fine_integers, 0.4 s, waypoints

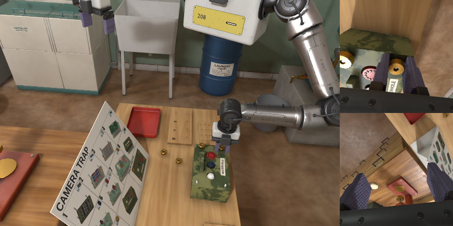R 410 -300 472, 0 0 -100, 0 100 0, 94. L 315 191 90, 0 0 -100, -42 91 0, 25. Base. Camera 1013 372 803, -67 -40 -63, -55 84 4
40960,-29969,47230,-5,31407,-7,9400,31483,19105,9013,6729,-30657,41,2489,0,0,0

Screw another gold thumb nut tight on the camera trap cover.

40946,-29960,47199,-10,31412,-12,9400,31413,19177,9013,11885,-29117,2,1695,-16,-14,3
